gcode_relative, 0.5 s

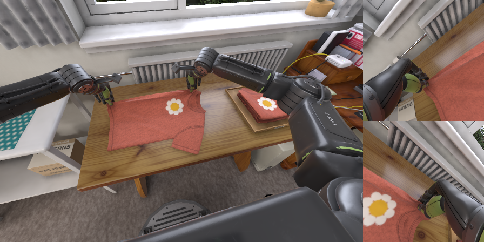R 615 -196 73, 2 0 -100, 100 -2 2, 0, tips 15 32 124, 21 47 125, 5 48 126, -12 47 122, -28 49 109. L 611 175 73, 2 1 -100, -100 1 -2, 0, tips 15 -39 125, 22 -52 126, 3 -48 125, -12 -47 122, -28 -49 109. Base. Head -14 52. Camera 96 -19 506, 60 -15 -79, -25 -97 0

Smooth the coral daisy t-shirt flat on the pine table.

T1 G91 G1 X7.2 Y-0.1 Z-9.1
T2 G91 G1 X7.0 Y-0.9 Z-9.1 A-0.5 B0.3 C0.0 S0.0
